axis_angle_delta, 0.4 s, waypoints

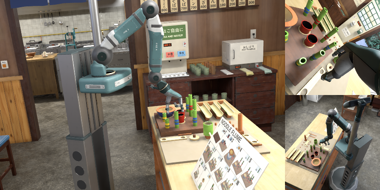R 391 182 164, 5 -15 -99, 77 64 -5, 52, tips 16 1 124, 15 92 127, 6 43 74. Base. Camera 880 -1406 736, -38 88 -27, 92 37 -8

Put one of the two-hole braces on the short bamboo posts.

position: 2.2 -5.5 -4.1; rotation: 0.08 0.07 -0.99 11.0; gripper: 4.3; thumb: 0.0 0.6 -0.5; index: 0.0 -0.5 -0.4; middle: 0.0 0.0 0.1
base: 0.0 0.0 0.0
